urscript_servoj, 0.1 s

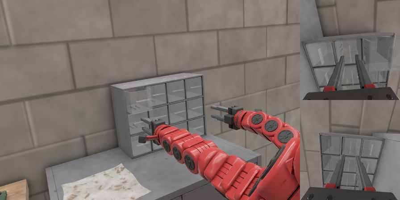R joints 17 4 -15 25 16 -10 -134, 764 -194 156, 100 0 0, 0 0 -100, 27. L joints 23 9 -24 15 -37 -2 -95, 841 95 153, 100 0 0, 0 0 100, 29. Torso joints 732. Camera 29 454 443, 88 -43 -21, -45 -88 -10
servoj([0.2964, 0.0759, -0.2642, 0.4363, 0.2819, -0.1785, -2.3332]) # right
rq_move(169) # right
servoj([0.4031, 0.1632, -0.4197, 0.2583, -0.6374, -0.0343, -1.6526]) # left
rq_move(164) # left
set_torso([0.732])

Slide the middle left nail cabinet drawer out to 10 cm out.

servoj([0.2959, 0.0760, -0.2636, 0.4360, 0.2844, -0.1782, -2.3342]) # right
servoj([0.1584, 0.2119, -0.2373, 0.2576, -0.9058, -0.0541, -1.0497]) # left
